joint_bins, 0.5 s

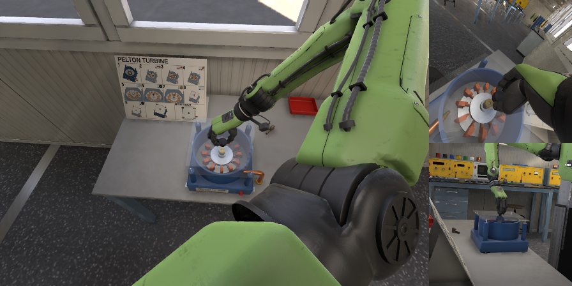R joints -51 116 117 7 68, 379 -287 191, 0 0 -100, 53 85 0, 24, tips 15 26 124, 23 65 125, 6 65 125, -11 43 56. Torso joints 750. Base. Head -37 57. Camera 106 -43 751, 43 -33 -84, -61 -80 0

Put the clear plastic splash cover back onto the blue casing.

128 128 127 129 128 24 128 128 128 128 128 128 128 128 128 128 128 128 119 128 128 128 128 128
